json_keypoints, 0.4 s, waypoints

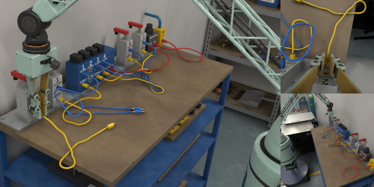R 851 291 64, -1 0 -100, -1 100 0, 15. Base. Camera -28 1145 823, 42 -77 -48, -85 -52 9
{"arm": {"points": [852.7, 291.1, 184.0, 851.5, 273.7, 64.0, 851.3, 309.1, 64.1]}, "base": [0.0, 0.0, 0.000]}

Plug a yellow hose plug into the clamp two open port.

{"arm": {"points": [872.7, 291.0, 183.9, 872.6, 281.1, 63.8, 872.5, 301.6, 63.9]}, "base": [-0.2, 0.0, 0.000]}
